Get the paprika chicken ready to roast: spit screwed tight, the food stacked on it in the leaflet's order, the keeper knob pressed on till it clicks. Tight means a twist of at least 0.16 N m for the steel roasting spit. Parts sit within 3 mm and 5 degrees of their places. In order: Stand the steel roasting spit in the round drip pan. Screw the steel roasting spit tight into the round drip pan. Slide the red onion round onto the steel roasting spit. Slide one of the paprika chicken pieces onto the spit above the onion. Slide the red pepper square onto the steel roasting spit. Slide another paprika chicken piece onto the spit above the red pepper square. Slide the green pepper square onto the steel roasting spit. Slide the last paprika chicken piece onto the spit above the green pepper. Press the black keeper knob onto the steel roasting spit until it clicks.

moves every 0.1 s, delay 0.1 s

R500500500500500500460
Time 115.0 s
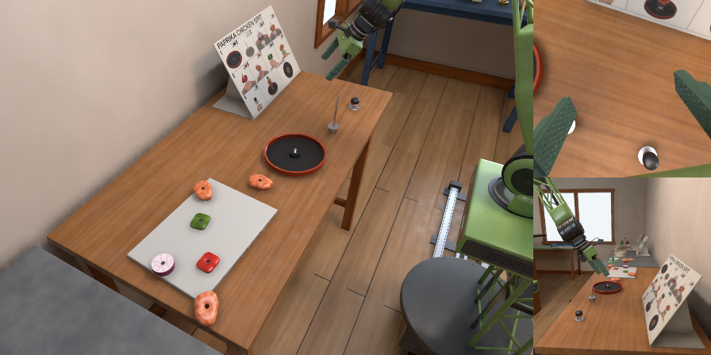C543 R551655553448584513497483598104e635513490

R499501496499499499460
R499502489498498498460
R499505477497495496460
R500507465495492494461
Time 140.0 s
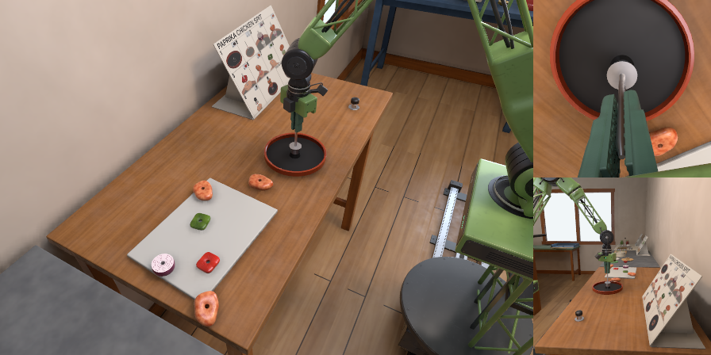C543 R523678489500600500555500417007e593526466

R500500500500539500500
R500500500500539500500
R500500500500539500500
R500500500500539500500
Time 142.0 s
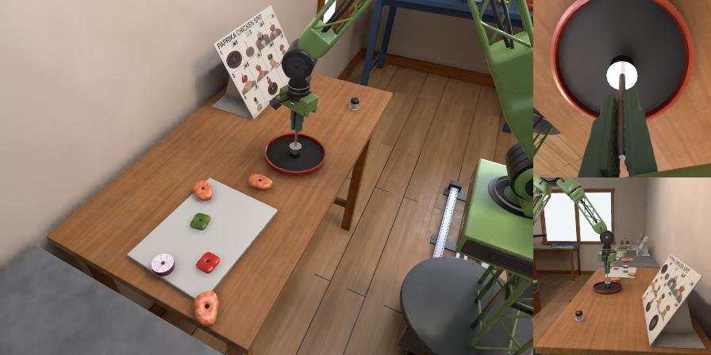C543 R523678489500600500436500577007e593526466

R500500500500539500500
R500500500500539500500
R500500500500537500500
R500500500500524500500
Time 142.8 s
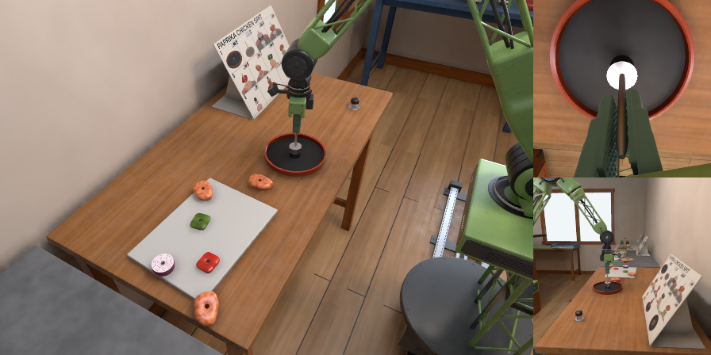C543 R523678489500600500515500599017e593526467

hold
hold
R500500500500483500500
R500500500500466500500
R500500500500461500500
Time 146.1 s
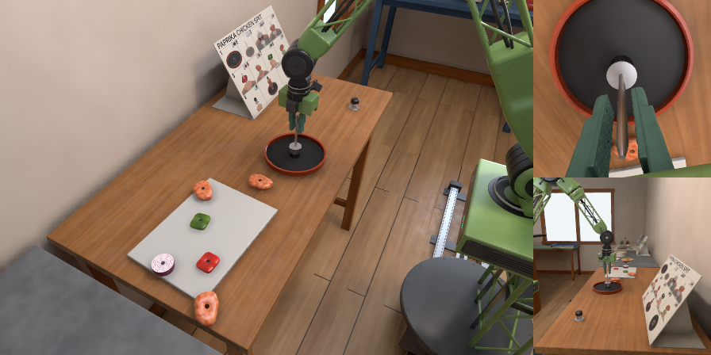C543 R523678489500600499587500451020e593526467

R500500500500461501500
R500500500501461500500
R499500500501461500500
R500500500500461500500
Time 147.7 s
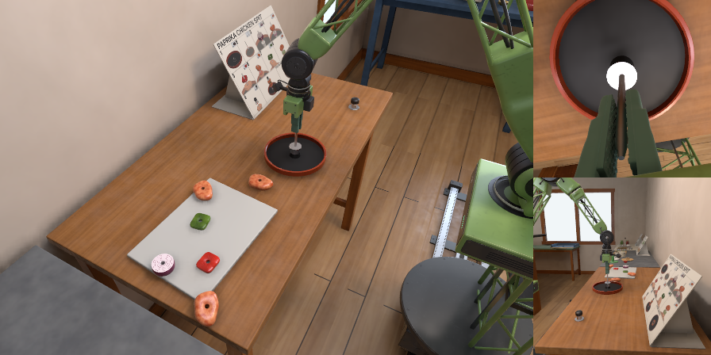C543 R523678489500600500546500589008e593526467

hold
hold
R500500500500503500500
R500500500500517500500
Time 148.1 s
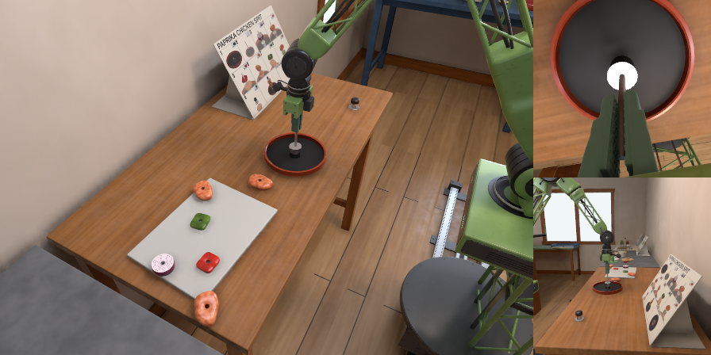C543 R523678489500600500546500589007e593526467

R500500500500532500500
R500500500500539500500
R500500500500540500500
R500500500500539500500
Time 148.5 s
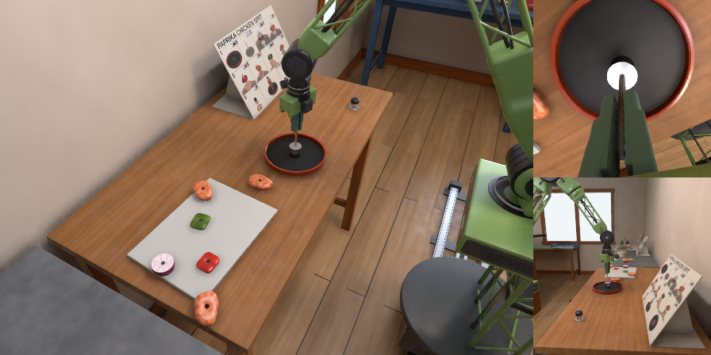C543 R523678489500600500578500563007e593526467

R500500500500539500500
R500500500500540500500
R500500500500540500500
R500500500500539500500
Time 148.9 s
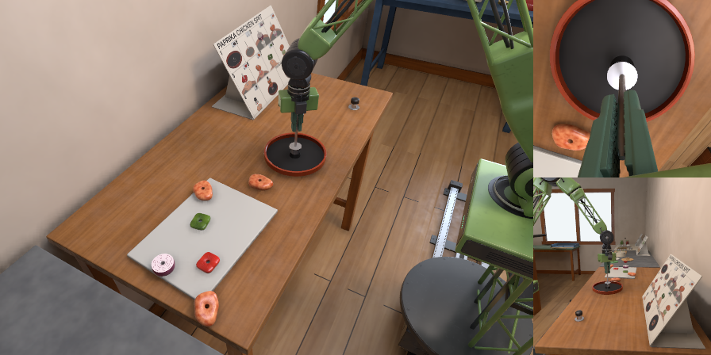C543 R523678489500600500600500506007e593526467

R500500500500539500500
R500500500500539500500
R500500500500540500500
R499500500500540500500
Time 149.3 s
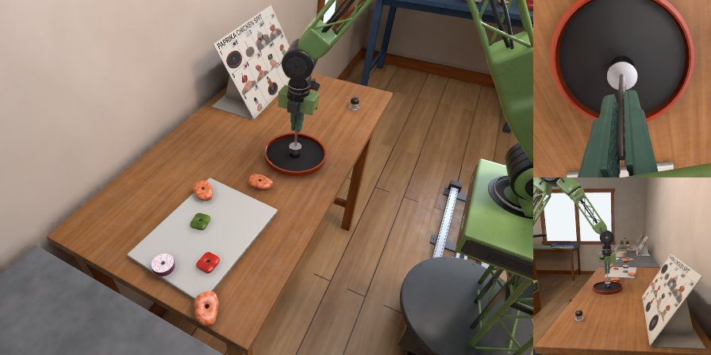C543 R523678489500600500586500448007e593526467

R499500500500539500500
R499500500500539500500
R499500500500540500500
R499500500500540500500
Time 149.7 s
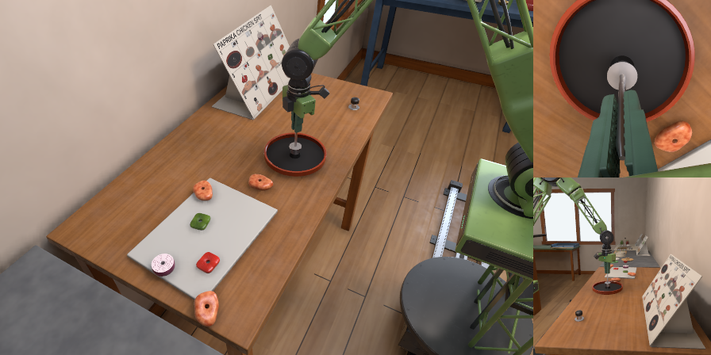C543 R523678489500600500540500408007e593526467

R499500500500539500500
R499500500500539500500
R499500500500540500500
R499500500500540500500
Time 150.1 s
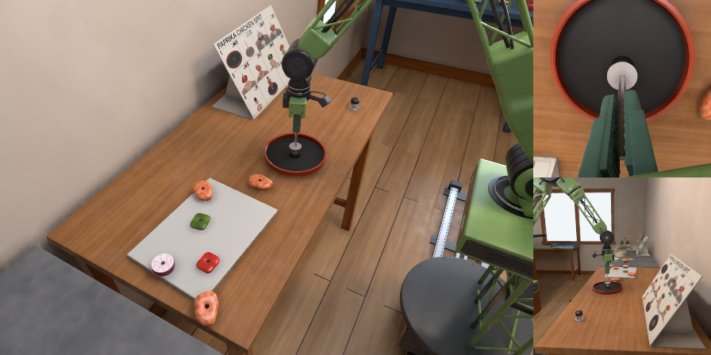C543 R523678489500600500480500402007e593526467

R499500500500539500500
R499500500500539500500
R499500501500540500500
R499500501500540500500
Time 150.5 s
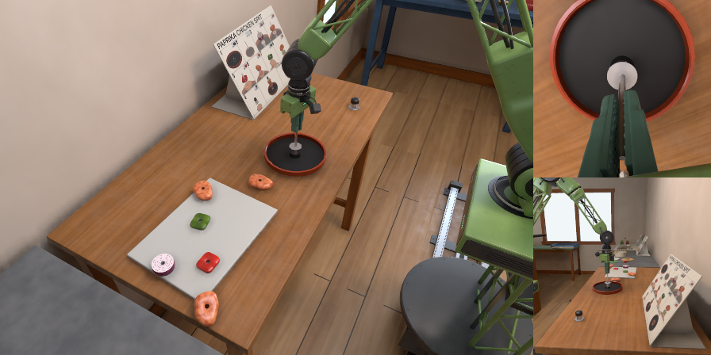C543 R523678489500600500427500432007e593526467

R499500500500539500500
R499500500500539500500
R500500501500539500500
R500500501500540500500
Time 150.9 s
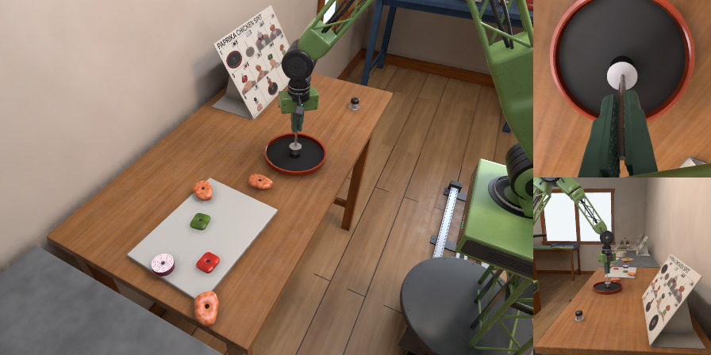C543 R523678489500600500401500486007e593526467

R500500501500540500500
R500500500500538500500
R500500500500527500500
R500500501500513500517
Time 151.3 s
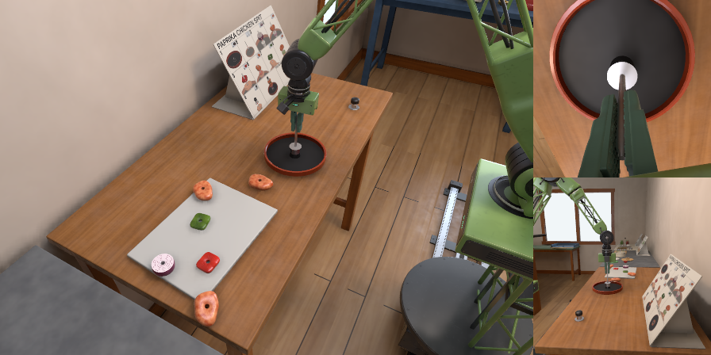C543 R523678489500600500411500545007e593526467

R500500501500505500500
hold
hold
R500500500500499500532
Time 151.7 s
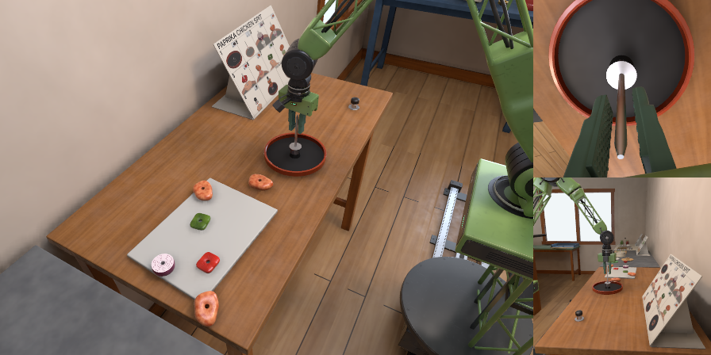C543 R523678490500600500417500556024e593526467

R500500500500489500500
R500500500500477500500
R500500499500471500500
R500500500500471500500
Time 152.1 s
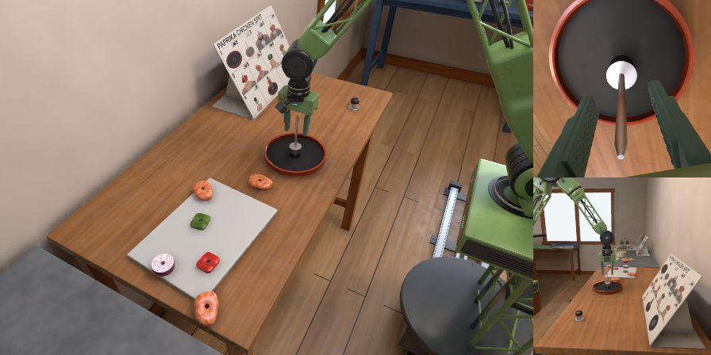C543 R523678490500600500409500540056e593526467

R500500500500479500500
R500500500500490500500
R500500500500496500500
R500500500
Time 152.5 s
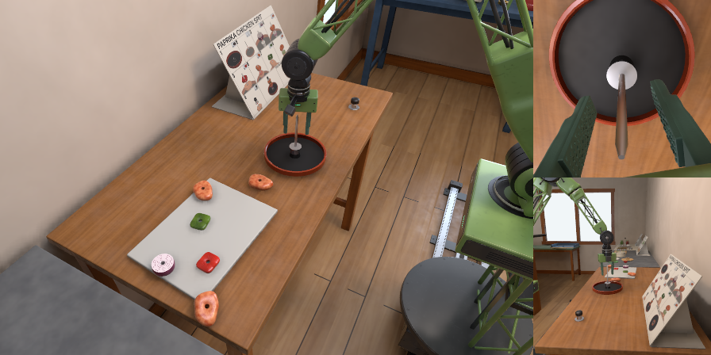C543 R523678489500600500400500510056e593526467

hold
hold
R500501500498500500500
R500502499495500501500
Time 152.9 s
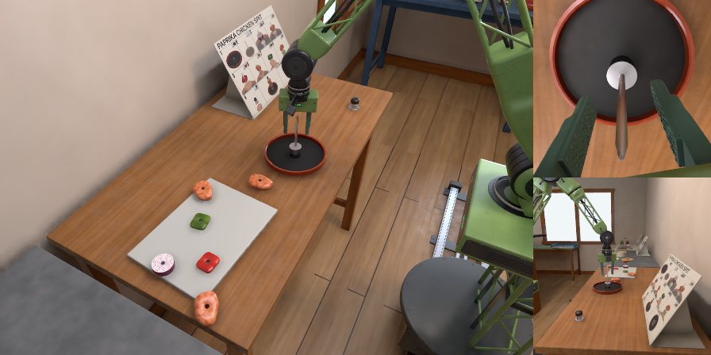C543 R523678489500600500400500509056e593526467

R500504499490500501500
R500505498486500501500
R499506498484500501500
R500505497483500501500
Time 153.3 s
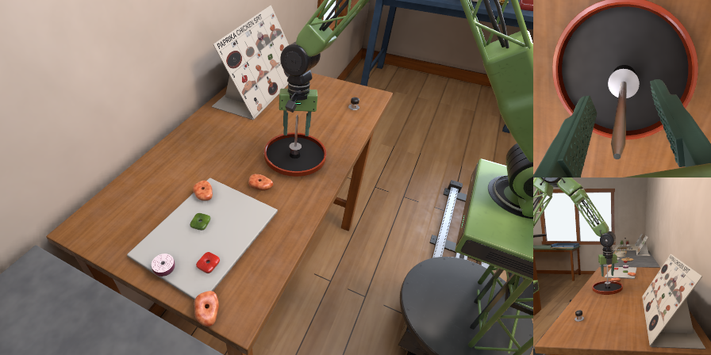C543 R523680489499599483400500509056e592528472

R500506498483500502500
R500507498483500502500
R500505497482500502500
R499505498482500501500
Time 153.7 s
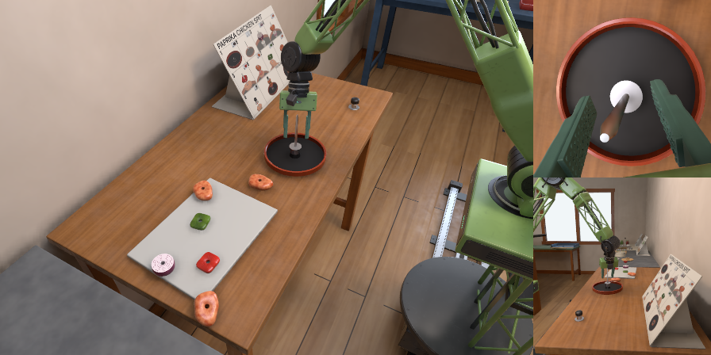C543 R523683487496591459400500509056e589532482

R499506498483500501500
R500507497483500502500
R500509498484501502500
R500512499485500501500
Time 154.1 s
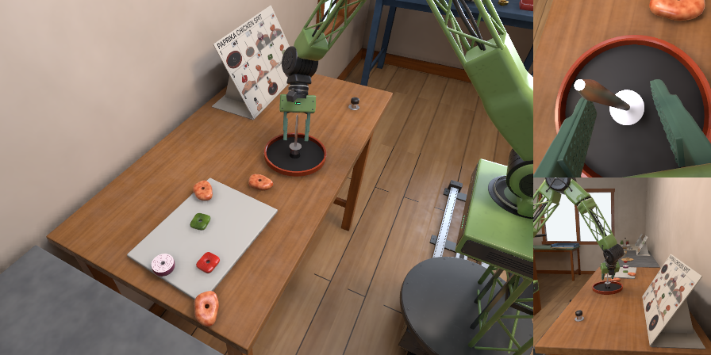C543 R522685486494577437400499509056e584540493

R500516498486500501500
R500517499488500501500
R500514499492500501500
R500509500496500500500
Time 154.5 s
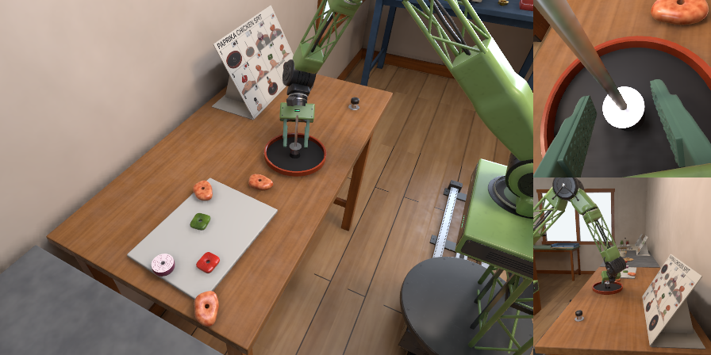C543 R522692486493564423400500509056e577551503

R500504500498500500500
hold
hold
R500500500500500500479
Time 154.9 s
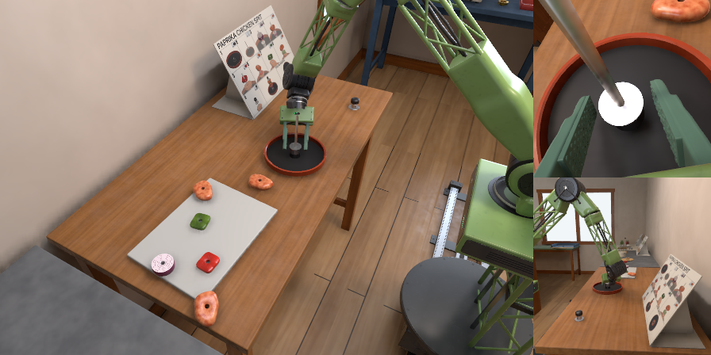C543 R522694486493561421400500509056e575554505

R500500500
hold
hold
hold
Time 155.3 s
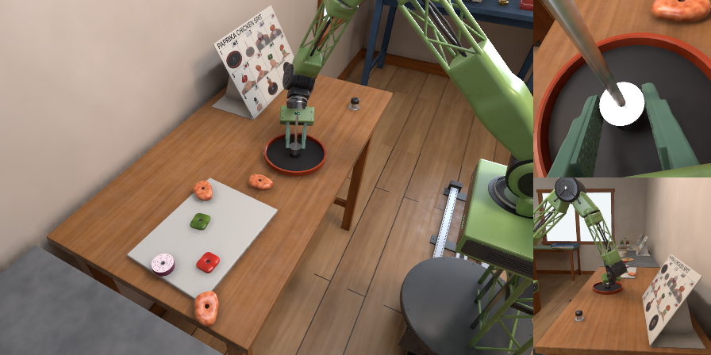C543 R522694486493561421400500509039e575554505

hold
R500500500500501500495
R499500500500504500500
R499500500500508500500
R498500501500512500500
